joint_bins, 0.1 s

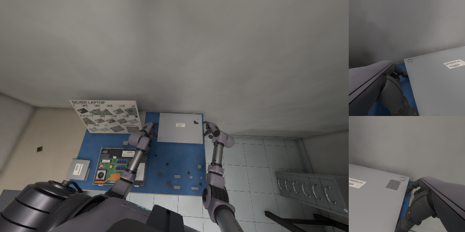R joints 10 -4 72 30 -52 -14, 503 -123 833, -11 43 -89, 98 18 -3, 61, tips 13 -6 124, 25 98 125, 5 44 74, -11 40 66, -27 38 59. L joints -18 -2 97 10 -36 24, 384 219 834, 15 -43 -89, -93 -37 3, 59, tips 13 3 125, 25 -97 127, 5 -44 73, -11 -40 65, -27 -38 59. Torso joints 623. Base. Head 19 69. Camera 213 18 1710, 34 12 -93, 32 -95 0

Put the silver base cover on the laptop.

123 128 138 126 123 131 154 128 127 128 128 125 128 128 128 127 128 128 127 128 128 128 124 127 135 127 125 128 142 128 128 128 128 128 128 128 128 127 128 128 128 128 128 128 128 128 128 128 128 128
